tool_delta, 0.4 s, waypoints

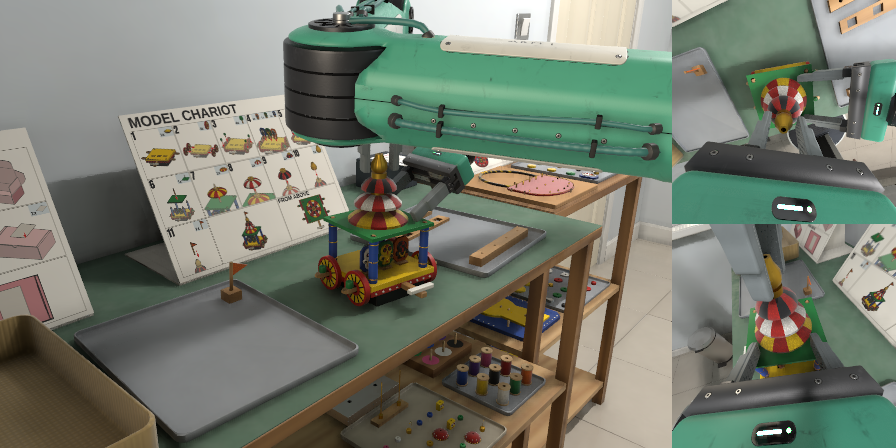R 104 305 951, -69 52 -50, -59 0 81, 75. L 67 227 924, 0 100 1, 96 0 28, 36. Base. Camera 436, 0 33 94, 100 0 0

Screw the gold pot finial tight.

R494500503500498500500 L500500500500500396500 B500500500
